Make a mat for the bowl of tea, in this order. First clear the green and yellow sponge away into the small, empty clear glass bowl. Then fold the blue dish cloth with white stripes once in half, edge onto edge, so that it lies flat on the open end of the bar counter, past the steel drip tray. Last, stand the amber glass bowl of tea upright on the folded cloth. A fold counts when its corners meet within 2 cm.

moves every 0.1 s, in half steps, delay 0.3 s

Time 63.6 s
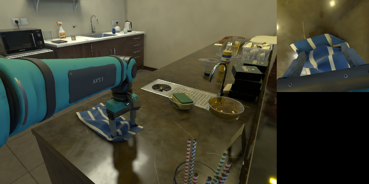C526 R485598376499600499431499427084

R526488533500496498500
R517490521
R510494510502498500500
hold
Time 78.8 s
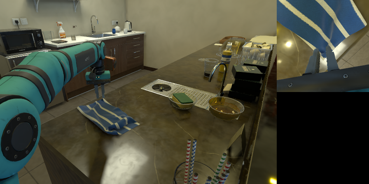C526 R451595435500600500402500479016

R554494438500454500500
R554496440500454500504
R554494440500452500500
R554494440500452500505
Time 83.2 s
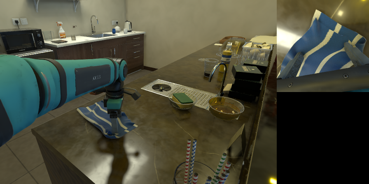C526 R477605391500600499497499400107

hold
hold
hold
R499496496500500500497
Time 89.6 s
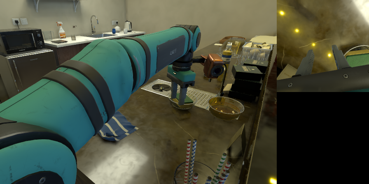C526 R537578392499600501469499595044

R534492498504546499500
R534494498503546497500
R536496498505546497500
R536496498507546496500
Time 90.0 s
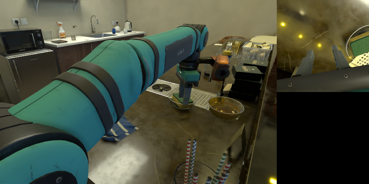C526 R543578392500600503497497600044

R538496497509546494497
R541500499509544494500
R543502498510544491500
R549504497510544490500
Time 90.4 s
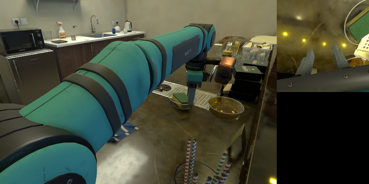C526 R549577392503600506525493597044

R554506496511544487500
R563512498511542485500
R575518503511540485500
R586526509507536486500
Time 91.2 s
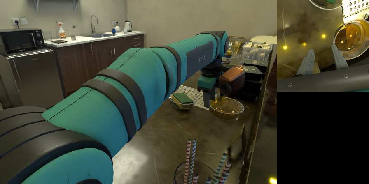C526 R571582393521597512566477571041

R511500502500500498500
hold
hold
hold
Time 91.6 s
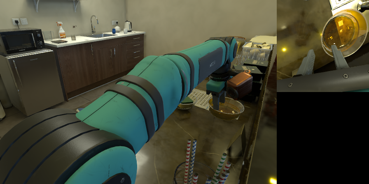C526 R580585395524596512570474567041

R502510500500500500497
R505522503500500500490
R510540506
R512550508500500500495
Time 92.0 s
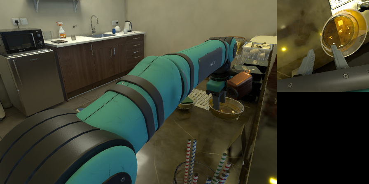C526 R580585395524596512570474567040

R512548506
R509540502
R504522501
hold
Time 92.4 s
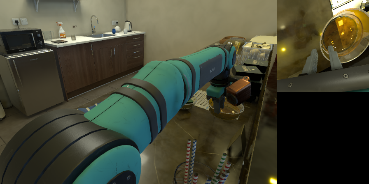C526 R582593396524596511570474567026

hold
R498498498500500500474
hold
hold
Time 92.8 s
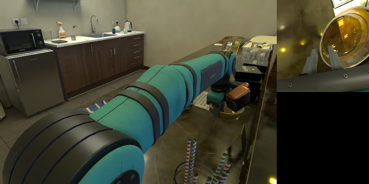C526 R583597396524596512570474567026

hold
hold
hold
R498496498498498500500
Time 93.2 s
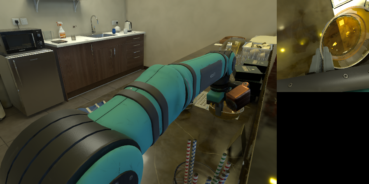C526 R583596396525596512570473567005

R497490497500498500500
R495478495502498498500
R492468492503500497500
R492464494505500495500
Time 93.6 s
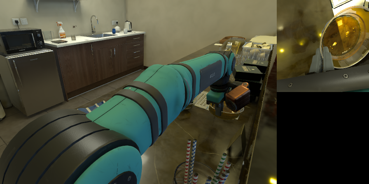C526 R583596396526596513569472567004

R492470494
R495482497
R498488498503500497500
hold
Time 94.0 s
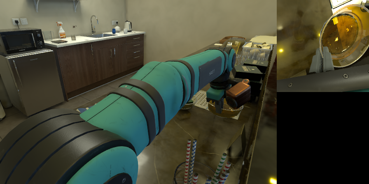C526 R582592396527595514569471567004

hold
hold
R492494494
R486492485
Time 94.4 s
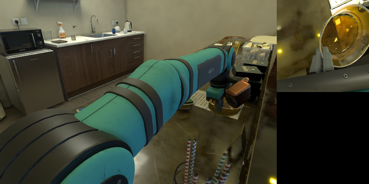C526 R582591396528595515568470566004

R471488474503500497500
R457484463
R436484453505500497500
R421482444
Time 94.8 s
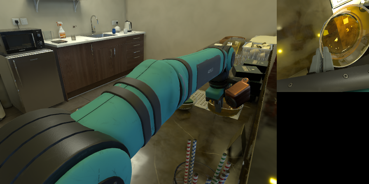C526 R580591394528595515568470566004

R407482443504500499500
R400482447504500499500
R396484456
R393486463
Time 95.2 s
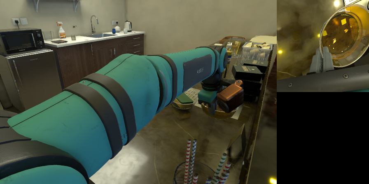C526 R569589386529594517568467566004

R389488472
R387490481502500500500
R385490490
R385492498504500499500
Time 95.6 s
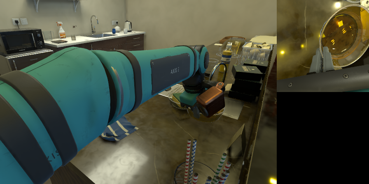C526 R551587379529594518568467565004

R386492504
R385494510
R386494514
R387496516
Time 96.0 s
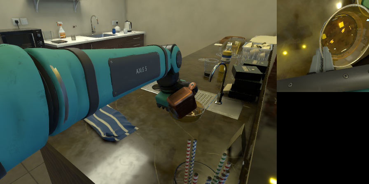C526 R531586377529594518568466565004

R387496516
R386496514
R386494514
R387496516
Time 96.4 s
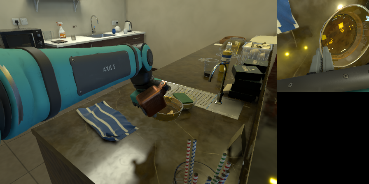C526 R512586380529594518568466565004

R387496516
R387496516
R386494514
R388494513
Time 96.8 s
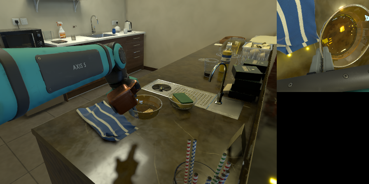C526 R492586383529594518568466565004

R391494515
R396498514
R410506512
R428514508
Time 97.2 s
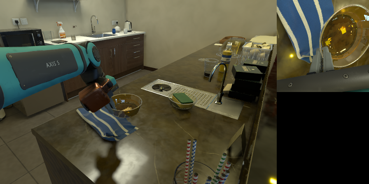C526 R472586386529594518568466565004

R450526505
R468534503
R482532500
R492526500
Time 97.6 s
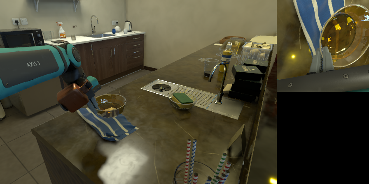C526 R457589388529594519568466565004

R496516499
R500510498
hold
hold
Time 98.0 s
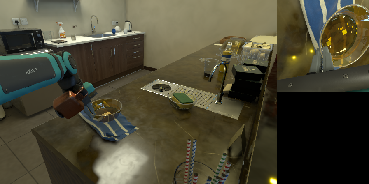C526 R453595389529594519568466565004

hold
R500496498
R500498498
hold
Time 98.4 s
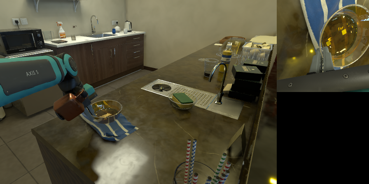C526 R453596389529594519568466565004

R502500498
R502500498
R500494498
R500494498
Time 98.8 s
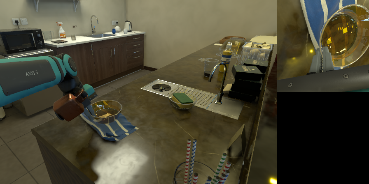C526 R453596389529594519568466565004

hold
hold
hold
hold
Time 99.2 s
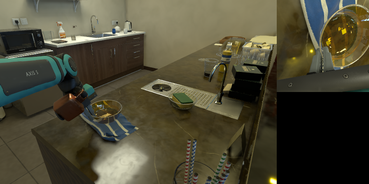C526 R453596389529594519568466565004

R502496498
R502500498500500500528
hold
hold
